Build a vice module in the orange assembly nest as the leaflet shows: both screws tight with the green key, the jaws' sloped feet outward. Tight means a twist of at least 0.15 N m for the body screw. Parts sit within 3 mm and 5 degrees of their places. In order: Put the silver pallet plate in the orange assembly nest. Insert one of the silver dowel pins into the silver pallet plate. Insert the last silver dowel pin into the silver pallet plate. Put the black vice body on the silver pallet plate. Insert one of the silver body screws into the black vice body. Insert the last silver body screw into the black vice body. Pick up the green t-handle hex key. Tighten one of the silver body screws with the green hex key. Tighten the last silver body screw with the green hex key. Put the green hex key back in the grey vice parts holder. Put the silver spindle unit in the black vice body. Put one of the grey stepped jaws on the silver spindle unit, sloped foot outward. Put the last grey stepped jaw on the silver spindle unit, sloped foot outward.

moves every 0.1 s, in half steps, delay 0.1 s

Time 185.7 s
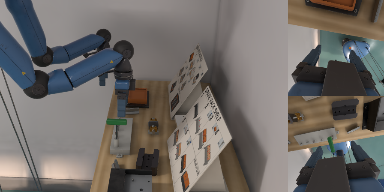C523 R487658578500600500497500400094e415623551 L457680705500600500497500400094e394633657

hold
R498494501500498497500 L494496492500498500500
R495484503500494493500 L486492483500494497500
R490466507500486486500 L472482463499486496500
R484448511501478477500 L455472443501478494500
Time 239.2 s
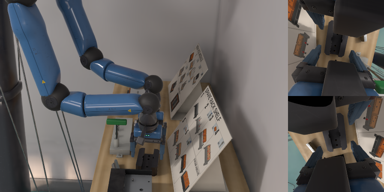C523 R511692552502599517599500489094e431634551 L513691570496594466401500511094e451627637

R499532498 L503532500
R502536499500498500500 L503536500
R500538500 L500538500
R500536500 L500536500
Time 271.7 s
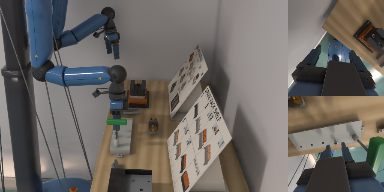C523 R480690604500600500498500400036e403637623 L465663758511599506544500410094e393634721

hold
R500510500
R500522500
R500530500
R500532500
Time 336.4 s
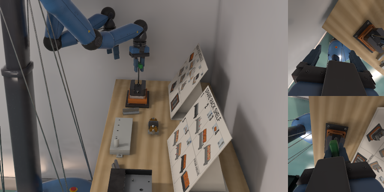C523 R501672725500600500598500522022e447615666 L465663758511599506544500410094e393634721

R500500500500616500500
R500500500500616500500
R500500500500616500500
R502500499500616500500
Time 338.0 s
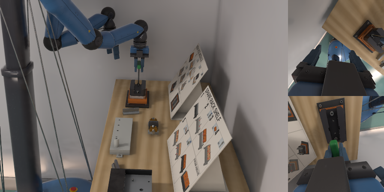C523 R501672725499600500400499502022e448614666 L465663758511599506544500410094e393634721

hold
R500490500500494500500
R500480500500480500500
R500484500500442500500
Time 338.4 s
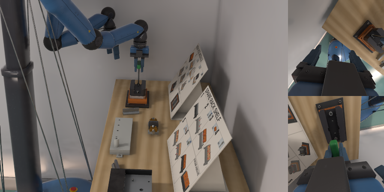C523 R501671725499600500400499500022e448614666 L465663758511599506544500410094e393634721

R499494498500406500500
R499498498500390500500
R500498500500386500500
R500498500500386500500
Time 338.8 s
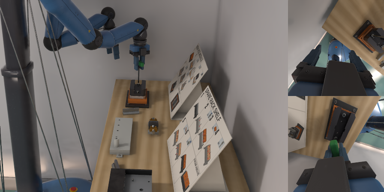C523 R501670725500600500417500444022e448614666 L465663758511599506544500410094e393634721

R500500500500384500500
R500500500500384500500
R500498500500386500500
R498498501500386500500
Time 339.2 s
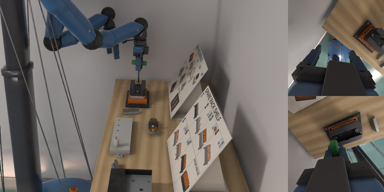C523 R501670725500600500490500400022e448614667 L465663758511599506544500410094e393634721

R498500501500384500500
R500500500500384500500
R500500500500386500500
R500498500500386500500
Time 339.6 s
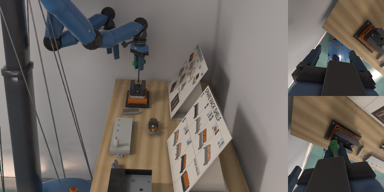C523 R501670726500600500570500429022e448614667 L465663758511599506544500410094e393634721

R500498500500386500500
R500498500500386500500
R500500500500386500500
R499500498500386500500
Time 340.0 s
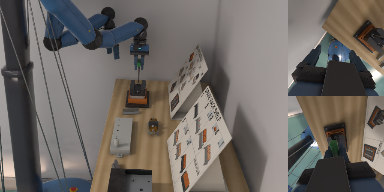C523 R501669726500600500598500518022e448614667 L465663758511599506544500410094e393634721

R497500500502386499500
R498498501502386499500
R500498500499384498500
R500498500499384498500
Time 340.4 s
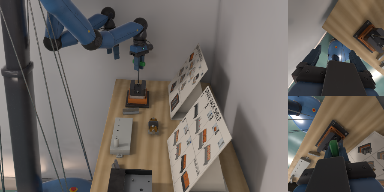C523 R501669726500600500549499587022e447614666 L465663758511599506544500410094e393634721

R500500500500386500500
R500500500500386500500
R499502498500392500500
R499510498500432500500
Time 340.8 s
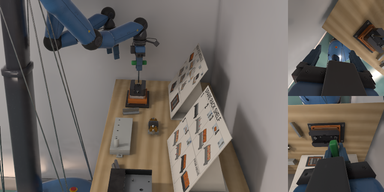C523 R501670726500600500476500597022e447614666 L465663758511599506544500410094e393634721

R500518500
R500512500
R500502500500500500500
hold
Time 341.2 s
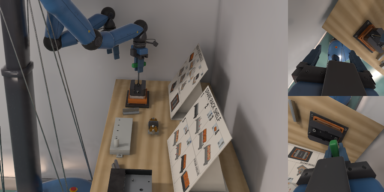C523 R501672725500600500448500585022e447615666 L465663758511599506544500410094e393634721

hold
R500500500500548500500
R500500500500598500500
R500500500500614500500
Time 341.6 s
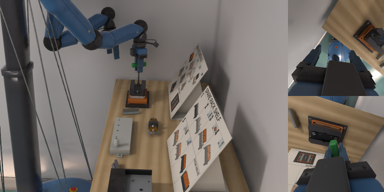C523 R501672725500600500471500596022e447614666 L465663758511599506544500410094e393634721

R500500500500616500500
R500500500500616500500
R500500500500614500500
R500500500500614500500
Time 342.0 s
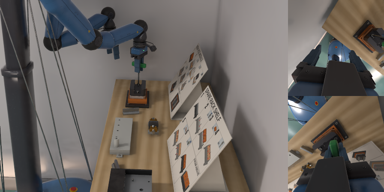C523 R501672726500600500564500577022e447614666 L465663758511599506544500410094e393634721

R500500500500616500500
R500500500500616500500
R500500500500616500500
R500500500500616500500
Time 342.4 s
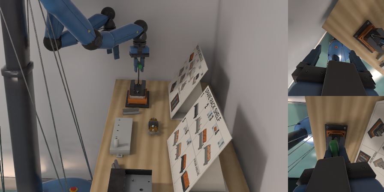C523 R501672726500600500599500511022e447614666 L465663758511599506544500410094e393634721

R500500500500616500500
R500500500500616500500
R500500500500616500500
R500500500500616500500
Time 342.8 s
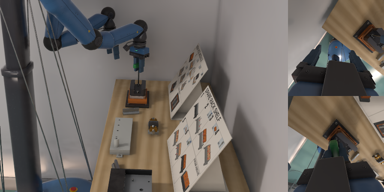C523 R501672726500600500571500430022e447614666 L465663758511599506544500410094e393634721

R500500500500616500500
R500500500500616500500
R500500500500616500500
R499500498500616500500
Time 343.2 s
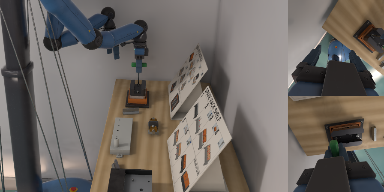C523 R501672726500600499491499400022e448614667 L465663758511599506544500410094e393634721

R499500498502616499500
R499500498502616499500
R500500500501616502500
R500500500501616502500
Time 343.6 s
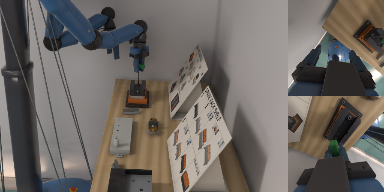C523 R501673725500600500417500444022e447615666 L465663758511599506544500410094e393634721

R500500500500608500500
R500500500500568500500
hold
hold
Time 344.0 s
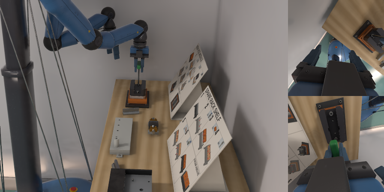C523 R501673725500600500400500503022e448614666 L465663758511599506544500410094e393634721

R500500500500500500500
hold
R500498500
R500490500500492500500
R500480500500480500500
R500482500500444500500
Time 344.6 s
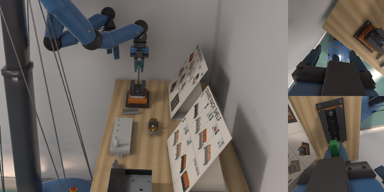C523 R501672725500600500400500501022e448614666 L466663758511599506544500410094e393634721

R499492498500406500500
R500498500500388500500
R500500500500386500500
R500500500500386500500
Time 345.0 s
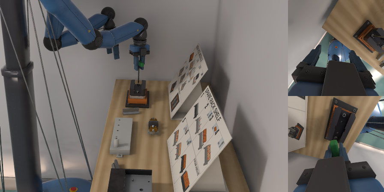C523 R501670725500600500418500443022e448614666 L465663758511599506544500410094e393634721

R500500500500386500500
R500498500500386500500
R500498500500386500500
R498498501500386500500
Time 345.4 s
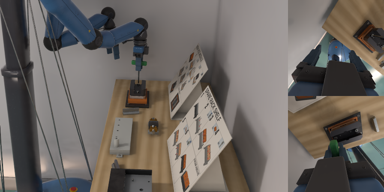C523 R501670725500600500501500400022e448614667 L465663758511599506544500410094e393634721

R498500501500384500500
R500500500500384500500
R500500500500386500500
R500498500500386500500
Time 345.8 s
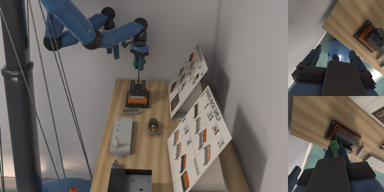C523 R501670726500600500570500429022e448614667 L465663758511599506544500410094e393634721

R500498500500384500500
R500498500500384500500
R499500498500386500500
R499500498502386499500
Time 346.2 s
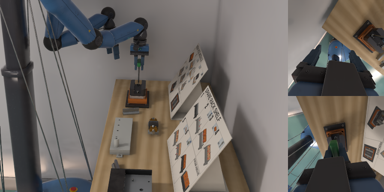C523 R501670726500600500600500509022e448614667 L465663758511599506544500410094e393634721

R498500501502386499500
R500498500500386500500
R500498500499384498500
R500500500500384500500
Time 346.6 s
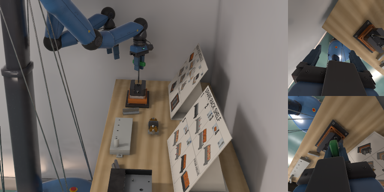C523 R501670726500600500558500581022e447614666 L465663758511599506544500410094e393634721

R497500500500386500500
R499500498500386500500
R500502500500394500500
R500510500500434500500
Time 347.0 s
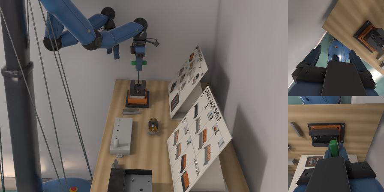C523 R501670725500600500474500597022e447615666 L465663758511599506544500410094e393634721

R500516500500476500500
R500512500
hold
hold
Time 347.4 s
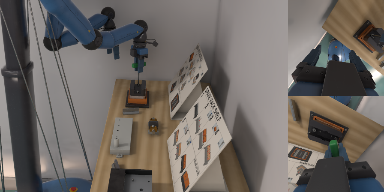C523 R501673725500600500447500585022e447614666 L465663758511599506544500410094e393634721

R500498500502548499500
R500500500502594499500
R500500500500608500500
R500500500500610500500
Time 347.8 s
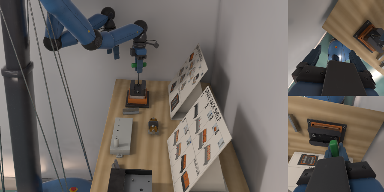C523 R501673725500600500480500598022e447615666 L465663758511599506544500410094e393634721

R500500500500610500500
R500500500500610500500
R500500500500610500500
R500500500500612500500
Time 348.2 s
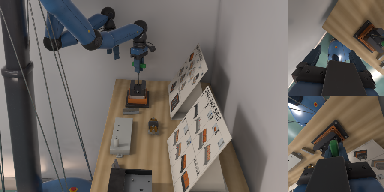C523 R501673725500600500559500581022e447615666 L465663758511599506544500410094e393634721

R500500500500612500500
R500500500500610500500
R500500500500610500500
R500500500500612500500
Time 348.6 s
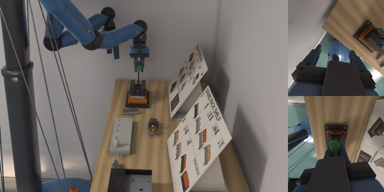C523 R501673726500600500600500509022e447615666 L465663758511599506544500410094e393634721

R500500500500612500500
R502500499500610500500
R502500499500610500500
R500500500500612500500
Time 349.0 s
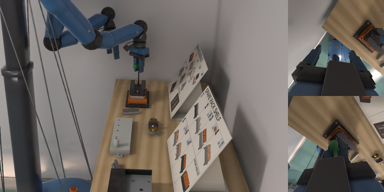C523 R501673726500600500573499432022e447614667 L465663758511599506544500410094e393634721

R500500500500612500500
R500500500500612500500
R499500498500610500500
R499500498502610499500
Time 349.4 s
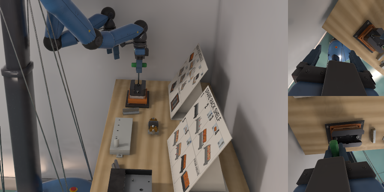C523 R501673726500600499497499400022e448614667 L465663758511599506544500410094e393634721

R499500498500610500500
R500500500500612500500
R500500500500612500500
R500500500500606500500
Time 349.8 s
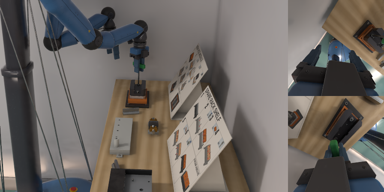C523 R501673725500600500423500436022e448614666 L465663758511599506544500410094e393634721

R500498500500580500500
R500498500500552500500
R500498500500528500500
R500498500500512500500
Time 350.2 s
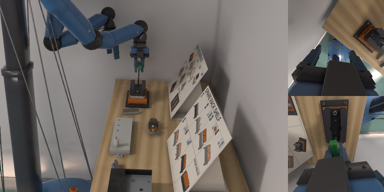C523 R501673725500600500400500490022e448614666 L465663758511599506544500410094e393634721

hold
R500498500500504500500
hold
R500498500500502500500
R500498500500492500500
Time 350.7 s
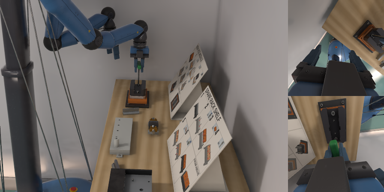C523 R501673725500600500400500495022e448614667 L465663758511599506544500410094e393634721

R500498500500482500500
R499498498500484500500
R499494498
R499488498500498500500
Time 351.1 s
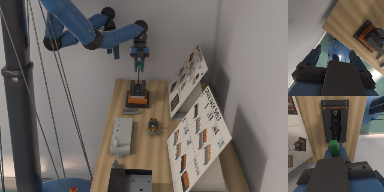C523 R501672725500600500401500485022e448614667 L465663758511599506544500410094e393634721

R500484500
R500488500
hold
hold
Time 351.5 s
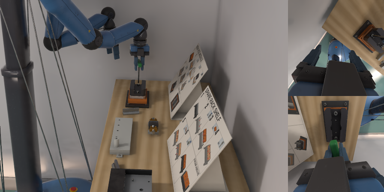C523 R501670725500600500401500485022e448614667 L465663758511599506544500410094e393634721

R500500500500498500500
hold
hold
R501486494
R501472484500498500500
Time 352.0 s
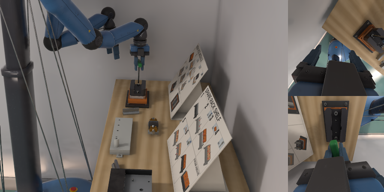C523 R501670725500600500401500484022e448614667 L465663758511599506544500410094e393634721

R507470458500490500500
R513474432500482500500
R516486411501478502500
R519496399500474500500
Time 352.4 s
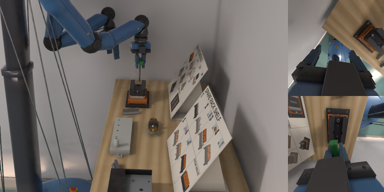C523 R503664715500600500403500475022e446620658 L465663758511599506544500410094e393634721

R522504395498472501500
R522506395498472501500
R520506396500472500500
R521506397499472498500
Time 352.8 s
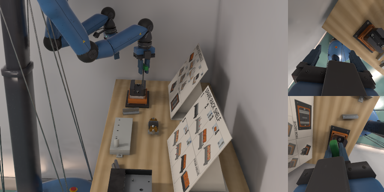C523 R507664694499600501409500458022e445624649 L465663758511599506544500410094e393634721

R521506397497472500500
R520506396498472501500
R517506395500472500500
R514506395499472498500
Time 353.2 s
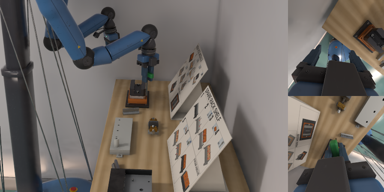C523 R512666668499600501422500437022e442629636 L465663758511599506544500410094e393634721

R503506396497470500500
R488506396498470501500
R473506399500470500500
R461506403499472498500
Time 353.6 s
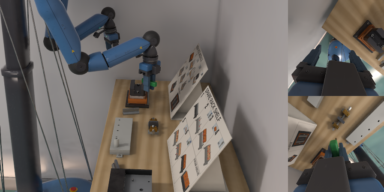C523 R512667645499600501438500421022e436632628 L466663758511599506544500410094e393634721

R454506406497472500500
R452504407498472501500
R452506407498472501500
R452506407498472501500
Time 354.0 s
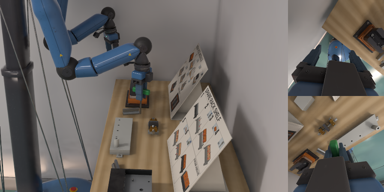C523 R503668627500600501454500411022e427634623 L465663758511599506544500410094e393634721

R449506406500472500500
R449506406500472500500
R451506405498472501500
R453506408497472500500
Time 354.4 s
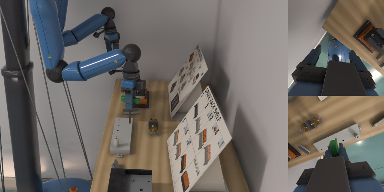C523 R492670606500600501475501403022e417636620 L466663758511599506544500410094e393634721

R459506421497476500500
R467506435498480501500
R478506454498486501500
R486504473498492501500
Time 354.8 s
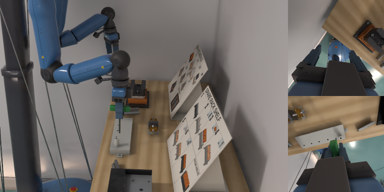C523 R483671589500600501493501400022e413636620 L465663758511599506544500410094e393634721

R494502487
R498502494
hold
R500500500
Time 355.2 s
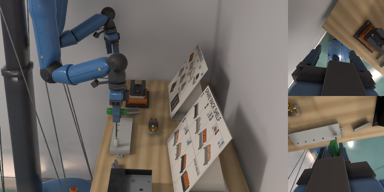C523 R481672585499600500496500400022e413636619 L465663758511599506544500410094e393634721

hold
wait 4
R498500501500498500500
R498504501499496498500
R498508501
